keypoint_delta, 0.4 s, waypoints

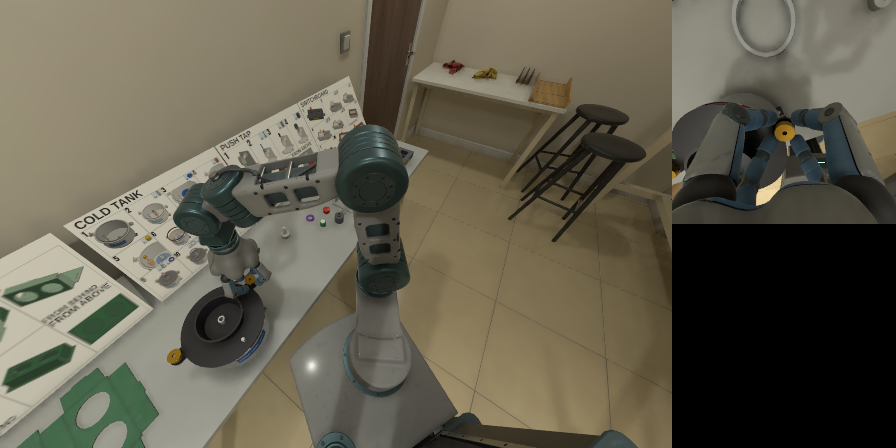R -228 542 266, 0 100 0, 98 0 -22, 32, tips 0 -26 158, 26 0 157, 0 26 157, -26 0 158. Base. Camera 679, 0 77 64, 100 0 0

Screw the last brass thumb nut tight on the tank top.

R500500500512500503488500497t500508500i494500500m500499500r504500499 B500500500
